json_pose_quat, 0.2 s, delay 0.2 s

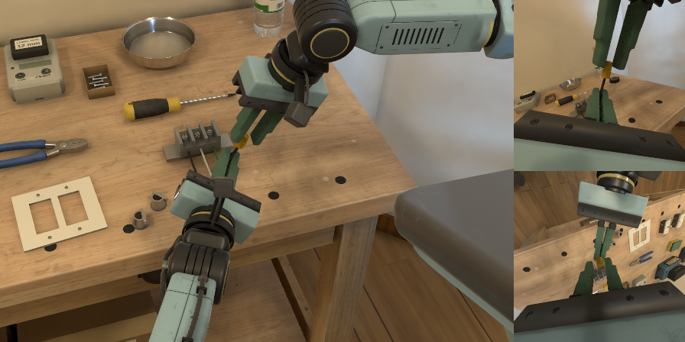R 481 -342 185, 41 14 -90, 65 65 39, 21. L 509 -336 129, 31 -95 1, -85 -28 -44, 3. Camera 166 287 813, 30 -64 -71, -89 -45 2
{"right": {"position": [0.481, -0.342, 0.185], "rotation": [0.164, 0.390, 0.894, 0.147], "gripper": 0.021}, "left": {"position": [0.509, -0.336, 0.129], "rotation": [0.276, 0.460, -0.533, 0.653], "gripper": 0.003}}

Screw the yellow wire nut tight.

{"right": {"position": [0.481, -0.341, 0.185], "rotation": [0.206, 0.057, 0.974, 0.080]}, "left": {"position": [0.509, -0.336, 0.130], "gripper": 0.000}}
